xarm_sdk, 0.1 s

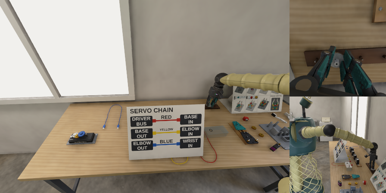R 801 -621 874, 2 1 -100, 38 92 1, 23. Base. Head -6 37. Camera 137 -11 1493, 80 -8 -60, -10 -99 0
arm.set_servo_cartesian([800.9, -621.0, 873.8, 179.3, 0.8, 157.5])
arm.set_gripper_position(176)
base.move(0.0, 0.0, 0.0)
head.move(-6.0, 36.9)

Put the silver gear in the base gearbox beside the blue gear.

arm.set_servo_cartesian([800.5, -621.3, 869.4, 179.3, 0.8, 157.5])
head.move(-5.9, 36.9)
